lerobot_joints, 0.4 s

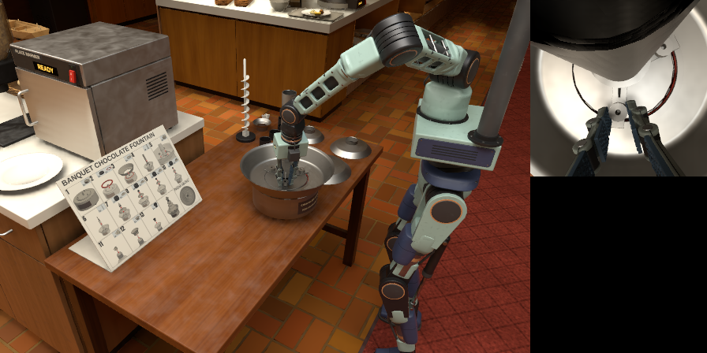R joints -66 65 -48 108 59 35 42, 466 167 143, 12 -19 -97, -84 -54 1, 24. Torso joints 448. Base. Camera 151 1313 923, 27 -80 -54, -95 -33 1
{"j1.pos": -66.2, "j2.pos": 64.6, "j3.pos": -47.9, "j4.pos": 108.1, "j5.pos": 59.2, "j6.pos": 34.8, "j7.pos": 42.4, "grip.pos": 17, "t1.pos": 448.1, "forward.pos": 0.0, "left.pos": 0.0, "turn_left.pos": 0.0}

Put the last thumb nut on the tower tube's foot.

{"j1.pos": -67.8, "j2.pos": 69.5, "j3.pos": -52.5, "j4.pos": 104.1, "j5.pos": 60.4, "j6.pos": 42.9, "j7.pos": 60.7, "grip.pos": 9, "t1.pos": 449.9, "forward.pos": 0.0, "left.pos": 0.0, "turn_left.pos": 0.0}
